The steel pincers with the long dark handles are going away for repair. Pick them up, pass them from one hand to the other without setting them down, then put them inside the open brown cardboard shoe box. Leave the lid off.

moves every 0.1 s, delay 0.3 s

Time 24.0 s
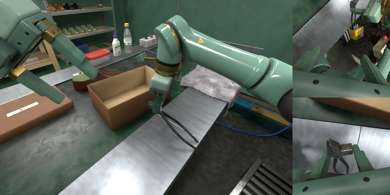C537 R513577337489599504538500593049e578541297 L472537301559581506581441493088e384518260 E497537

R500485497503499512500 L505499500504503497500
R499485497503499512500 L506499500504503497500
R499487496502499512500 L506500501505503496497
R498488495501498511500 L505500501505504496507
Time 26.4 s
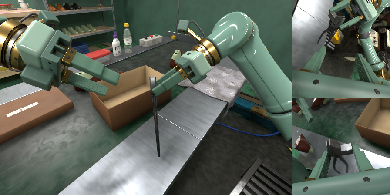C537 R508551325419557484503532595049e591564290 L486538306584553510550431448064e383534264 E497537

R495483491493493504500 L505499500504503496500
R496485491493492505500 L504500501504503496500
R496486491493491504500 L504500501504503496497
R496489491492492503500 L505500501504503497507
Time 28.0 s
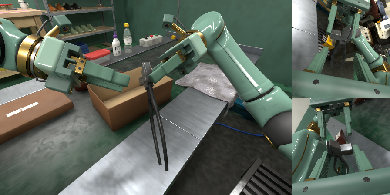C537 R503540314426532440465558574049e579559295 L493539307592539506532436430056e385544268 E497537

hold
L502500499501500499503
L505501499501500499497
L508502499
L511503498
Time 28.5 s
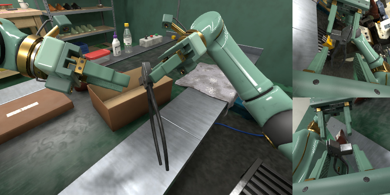C537 R503540314427532440465558573049e579559295 L493539307592539506532436430056e385544268 E497537

L512504498
L512505499500501500496
L512505499
L512504500
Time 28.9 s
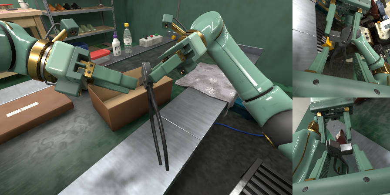C537 R503540314427532440465558573049e579559295 L497540307592538506531436430053e387545270 E497537

L512503500501500499500e506499505
L511503501501500499496
L512503500
L512503499
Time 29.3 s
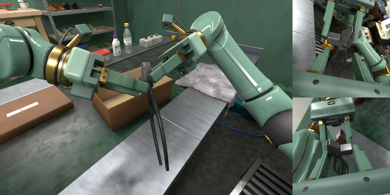C537 R503540314427532440465558573049e579559295 L502542307592538505530436429049e390545273 E497537

L509502499
L505502499
L502501499
L501500499500500500503
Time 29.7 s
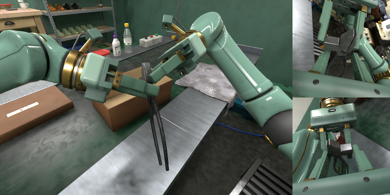C537 R503540314427532440465558573049e579559295 L507544308593537505530436429045e393545275 E497537

L500499499
L500499499500500500489
hold
L500499499
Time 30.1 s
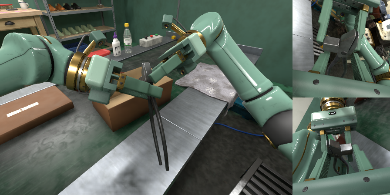C537 R503540314427532440465558573049e579559295 L508545308593537505530436429048e394546276 E497537

hold
L500499499500500500490
hold
hold
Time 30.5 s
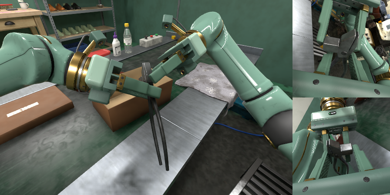C537 R503540314427532440465558573049e579559295 L508545308593537505530436429034e394546276 E497537

hold
L500499499501500500490
L500499499501500500490
L499499499500500500490
hold
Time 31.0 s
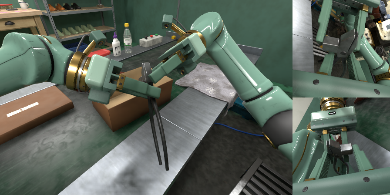C537 R503540314427532440465558574049e579559295 L508545308593537505530436429028e394546276 E497537

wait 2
R501499498500500500514
hold
R500500499500500500504
hold
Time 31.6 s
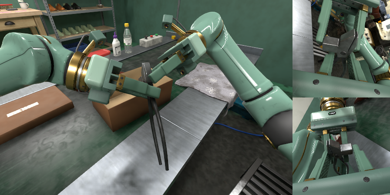C537 R503540314427532440465558574049e579559295 L508545308593537505529436429028e394546276 E497537

R500499499500499500512
R500499499
hold
hold
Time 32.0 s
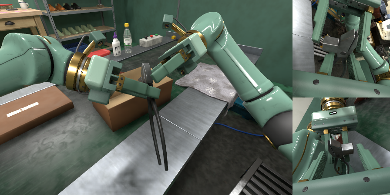C537 R503540314426532440465558574066e579559295 L508545308593537505530436429028e394546276 E497537

R501499500
R503498502
R507496504500501500505
R510495507
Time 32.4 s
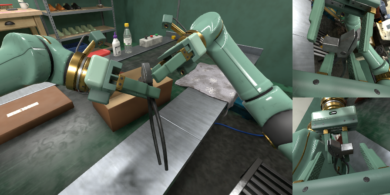C537 R503540314427531439464558573078e579559295 L508545308593537505530436429028e394546276 E497537

R512494508500500500507
R511494508
R511494508500500500504
R512493509
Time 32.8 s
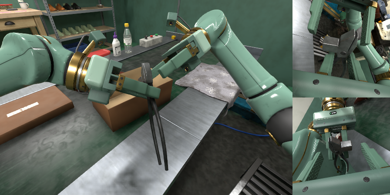C537 R506539317426531440465558573086e580557295 L508545308593537505530436429028e394546276 E497537

R512493509500500500503
R511494508
R510494507
R508495505
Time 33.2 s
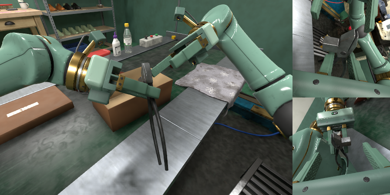C537 R511536321427531440464558573093e581552296 L508545308593537505530436429028e394546276 E497537

R505497503
hold
R500499499501500500505
hold
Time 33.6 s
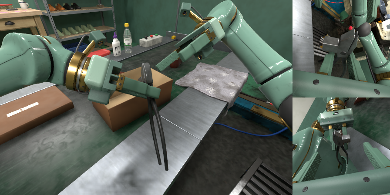C537 R515534324427531440464558573093e582547296 L508545308593537505530436429028e394546276 E497537

hold
hold
R500499499500500500505
R500499499500500500497
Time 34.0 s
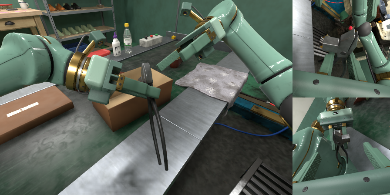C537 R515534324427531440464558573093e582547296 L508545308593537505530436429028e394546276 E497537

hold
hold
R503499500501501498500 L499498500499499499500
R506500501501502497500 L498498500498498499500
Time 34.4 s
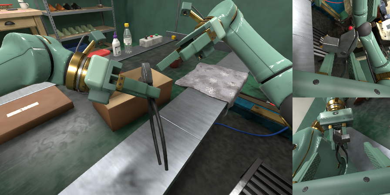C537 R515534324427531440464558573095e582547296 L508545308593537505530436429028e394546276 E497537

R509500501502503496500 L498498499497497500500
R511501501503504495505 L497497499497496500500
R515501502505505494500 L496497500496495499500
R518500502506506492500e515496496 L495498500495495499500
R520500502506507491500 L494498502494494499500
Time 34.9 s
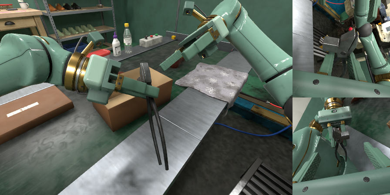C537 R518535325426535442469558575095e584545296 L507545308593537507531434432028e394545276 E497537

R521500501506507491500 L493497503493493499500
R522500500506508490500 L493496503492491499500
R522501500506508490500 L492497503491490499500
R521502499507507490504 L492497505491490498500
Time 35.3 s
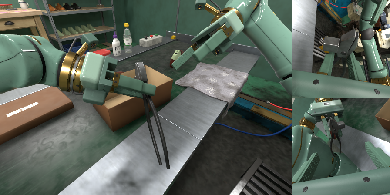C537 R525535326426548452482554582100e591544294 L505544309592537511536429440028e391543274 E497537

R522503498507507490500 L492497506490490498500
R522503497506508490500 L492497507489489499500
R522502496506508490500 L492497509489488499500
R522502495507507490500 L491498510489488498500
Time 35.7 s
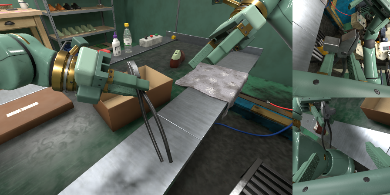C537 R535536327430562466500548588104e600541290 L502544311591537520542421456028e388540271 E497537

R523502495506507490500 L491499510488488498500e497486494
R523502495506508490504e516496487 L491499511488487498500
R523502494506508490500 L491499511489487499500
R522504494506507490500 L491501512489488499500
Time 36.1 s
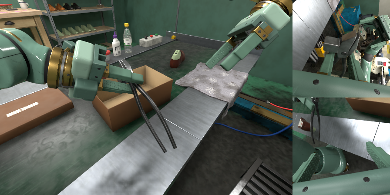C537 R545537325437575481517537591104e608539284 L498543315587539529546414478028e386536269 E497537

R522504493507507490500 L492500514489488499500
R523503491507508490500 L493500513488488498500
R523503490506508490500 L493501512488488498500
R521503490505507491500 L493502513489488499500
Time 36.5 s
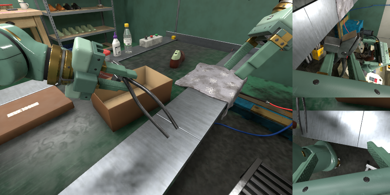C537 R555540324447585495533525591108e616538278 L495544321582544537546411503028e386531267 E497537

R518503491505506492500 L494502514489488499500
R516502492504505493500 L494502515489488498500
R513501493503504494500 L494503515489487498500
R509500495503503495500 L494503515489487499500
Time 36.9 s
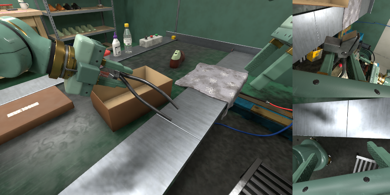C537 R565541320461591509546511588108e623536271 L492546327575550543542413527028e387527268 E497537

R506500496502502497500 L494503515488488499500
L495503515488488498500
R501500498500501499500 L495503515489488498500
L495504515489488499500
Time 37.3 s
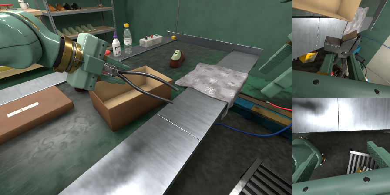C537 R570542318470594517552501585108e626535266 L489548334567556548532419549028e390524270 E497537

L495504515489488499500
L496504516489487498500
L496505515489487498500
L496506514489488499500
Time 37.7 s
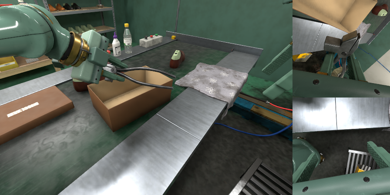C537 R571543317472594518554500584108e627535266 L487550341560564549520429568028e395521273 E497537

L496506515489488499500
L496506515489488498500
L497506514489488498500
L498507514489488498500
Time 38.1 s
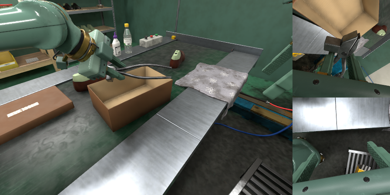C537 R571543317472594518554500584108e627535266 L485553349552571547504443582028e401518276 E497537

L498507514488488499500e520495509
L498507513489488499500
R500499500 L498507514489487499500
L499506513489487498500
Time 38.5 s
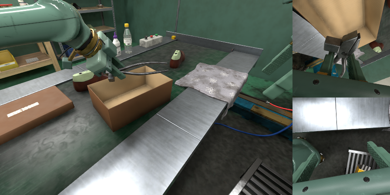C537 R571543317472594518554500584108e627535266 L484557356545578543487458590028e408517281 E497537

L499508512489488498500
L499510512489488499500
L499509511490489499500
L500507509491490498500
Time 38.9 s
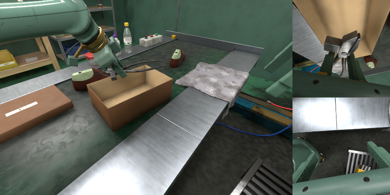C537 R571541316472594518554500584108e627534266 L484559361539585536469475592028e417515284 E497537

L500507508492491499500
L501507507493492499500e525504505
L501506506495493499500
L500503505498496500500
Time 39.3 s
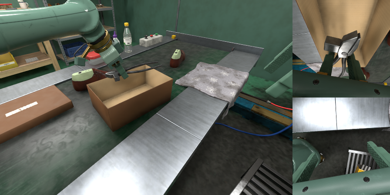C537 R571541316472594518554500584108e627534266 L483564366536589528453491588028e428519288 E497537

L500505505499499500500
L501503504
L501502502
L501500501
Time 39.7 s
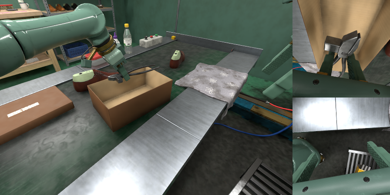C537 R571543317472594518554500584108e627535266 L484569371534591524445499583028e437523291 E497537

L500500502
hold
hold
hold
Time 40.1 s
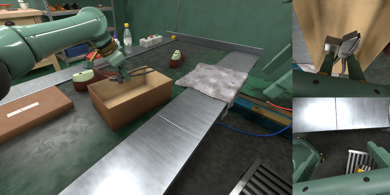C537 R571542317472594518554500584108e627535266 L484571372534591523445499583028e440525291 E497537

hold
L500500499
L500503499
L500507499
L499510499
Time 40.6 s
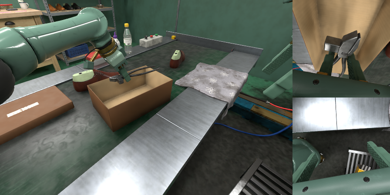C537 R571542317472594518554500584108e627535266 L484571373534591523445499583028e441526291 E497537

L499512499
L500514499500499500500
L500515499
L500515499500500501500
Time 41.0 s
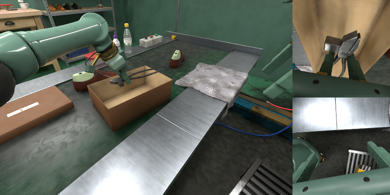C537 R571542317472594518554500584108e627535266 L484575373534591523445499583028e440527292 E497537

L500515500
L500516500e504507502
L500516499500499500500
L499515499
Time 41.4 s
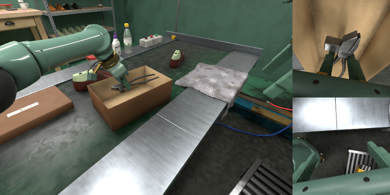C537 R571542317472594518554500584108e627535266 L484583373533591523444499583028e439531292 E497537

L499516499499500500500
L500516500
L500515500
L500514500
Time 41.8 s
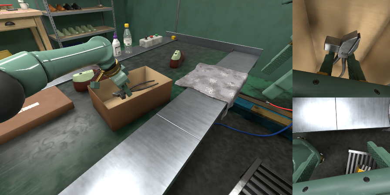C537 R571543317472594518554500584108e627535266 L484591373532592523444499583028e440535293 E497537

L499513500500499501500
L499511499
L499508499e499503501
L499504499
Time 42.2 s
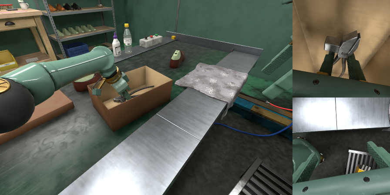C537 R571543317472594518554500584108e627535266 L484599373532592522444500583028e441540293 E497537

L500500499
L500498499
hold
hold
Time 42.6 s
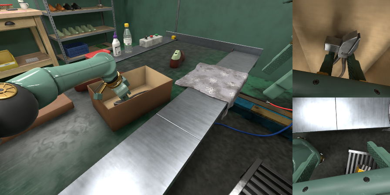C537 R571542317472594518554500584108e627535266 L484603373531592522443499582028e442541293 E497537

hold
L500498499
L500500500
L500501500
L500500500
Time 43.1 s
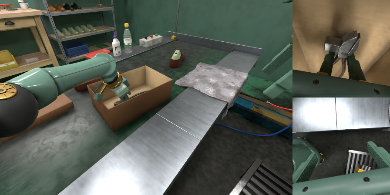C537 R571542317472594518554500584108e627535266 L484603373531592522443499582028e442542293 E497537

L500499499
L500500499
L499500499
L500500499
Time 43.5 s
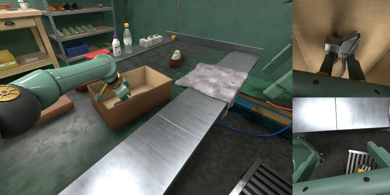C537 R571542317472594518554500584108e627535266 L484604373531592522443499582028e443543293 E497537

L500500499
L500501499
L500498499
hold
hold
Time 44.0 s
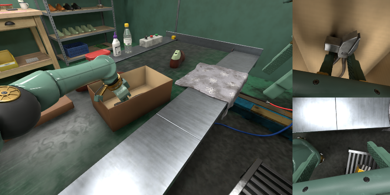C537 R571542317472594518554500584108e627535266 L484605373531592522443499582028e443543293 E497537

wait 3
L500499500500500500515
hold
hold
L500499499500500500493
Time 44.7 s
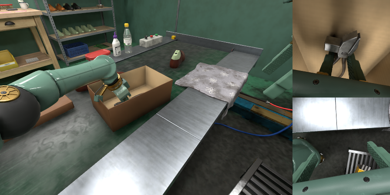C537 R571542317472594518554500584108e627535266 L484605373531592522443499582028e442543293 E497537

hold
hold
L500499500500500500508
hold
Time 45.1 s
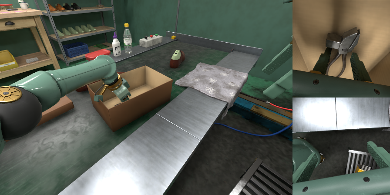C537 R571542317472594518554500584108e627535266 L484605373531592522443500582041e443543293 E497537

hold
L500499499
L500499499500500500506
hold
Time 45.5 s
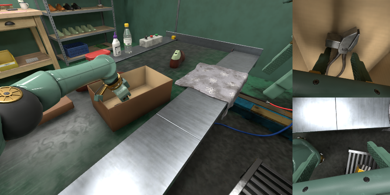C537 R571542317472594518554500584108e627535266 L484605373531592522443500582044e443543293 E497537

L500498499
L500495499
L500491499
L500485499
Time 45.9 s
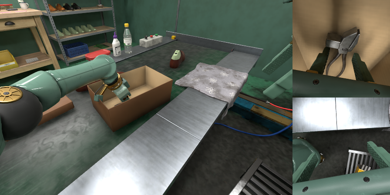C537 R571542317472594518554500584108e627535266 L484605373531592522443500582050e443543293 E497537

L500479500
L500473499
L499469498
L498467497
